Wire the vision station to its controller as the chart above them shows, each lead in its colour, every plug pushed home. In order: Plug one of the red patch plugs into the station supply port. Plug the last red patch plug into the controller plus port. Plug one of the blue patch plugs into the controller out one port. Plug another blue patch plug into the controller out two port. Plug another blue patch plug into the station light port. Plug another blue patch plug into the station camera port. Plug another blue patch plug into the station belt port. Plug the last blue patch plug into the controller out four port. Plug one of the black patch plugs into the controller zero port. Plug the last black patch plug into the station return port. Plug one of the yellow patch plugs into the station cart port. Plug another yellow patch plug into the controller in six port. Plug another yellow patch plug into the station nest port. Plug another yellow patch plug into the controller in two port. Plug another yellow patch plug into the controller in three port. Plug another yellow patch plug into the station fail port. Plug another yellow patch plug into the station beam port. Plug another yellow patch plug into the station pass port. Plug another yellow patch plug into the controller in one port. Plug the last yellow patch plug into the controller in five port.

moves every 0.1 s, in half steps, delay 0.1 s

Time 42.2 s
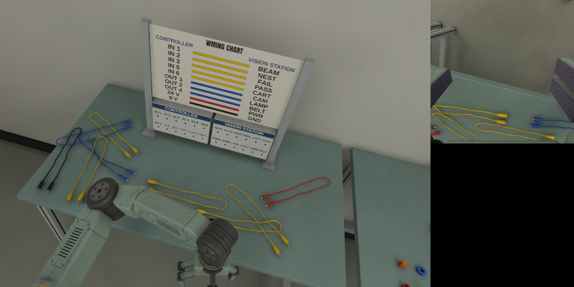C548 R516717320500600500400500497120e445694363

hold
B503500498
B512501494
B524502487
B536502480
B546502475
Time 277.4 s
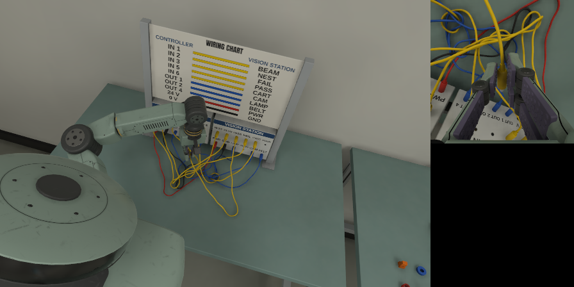C548 R498724437498599511402500482012e417689408

R498512608502570500500e516496507
R513520588504546500500
R518516565504522500500
R515508537
R509502522
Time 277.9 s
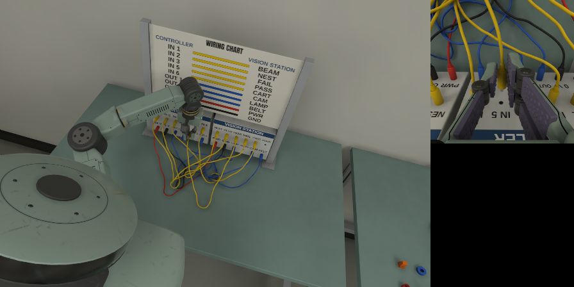C548 R499726460502599511403499525012e420688410

R506500512
R504500508
R502500504
hold
hold
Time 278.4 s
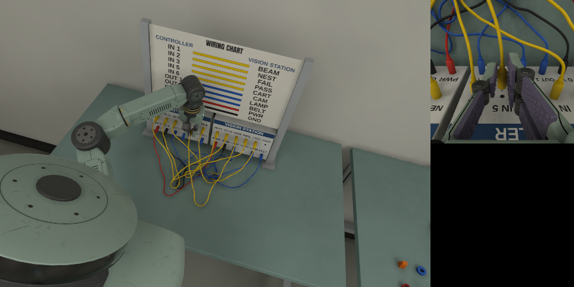C548 R500726463503599512403499525012e423688411

R502498508
R501498516
R503500518
R503500516
R503498518
R503498518
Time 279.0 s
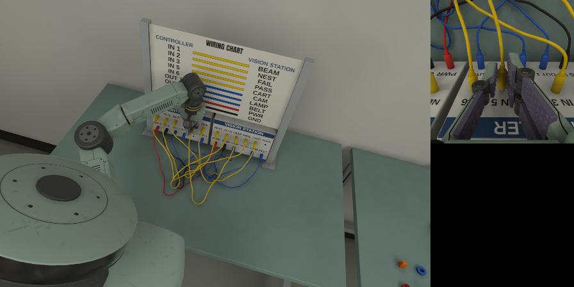C548 R500726466503599511403500526012e425688412

R503498518
R503498516
hold
R502498510504500498515
R500498508
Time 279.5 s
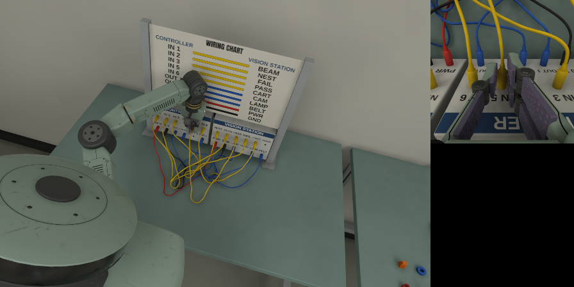C548 R501726467502599510403499526012e427688412

R500500502
R500500496502500500495
hold
R498500500
hold
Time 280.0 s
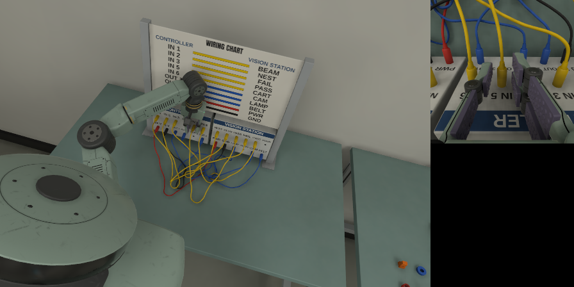C548 R501726468503599512403500526023e427688412

hold
hold
R500498500500500500511
hold
hold
